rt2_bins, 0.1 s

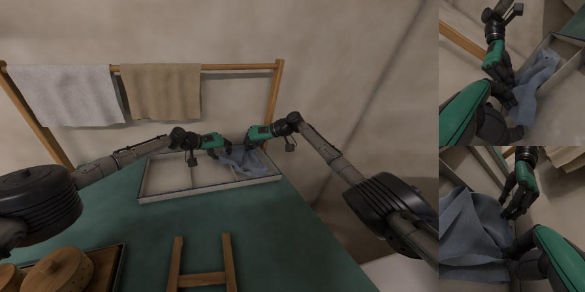R 715 -204 34, 40 14 -90, 17 96 22, 0, tips 16 43 124, 25 53 126, 6 44 123, -10 43 57, -22 41 51. L 682 -79 29, 36 -35 -86, -15 89 -43, 35, tips 15 -22 124, 24 -71 125, 6 -72 125, -10 -41 66, -21 -39 60. Base. Head -6 26. Camera 149 -9 422, 83 -9 -55, -10 -100 1

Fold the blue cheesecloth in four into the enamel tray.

0 128 128 128 128 128 128 255 128 128 128 128 128 128 128 128 128 128 128 128 128 128 128 128 125 128 128 128 128 162 128 128 128 128 128 128 128 128 128 128 128 128 128 128 128 128 128 128 128 128
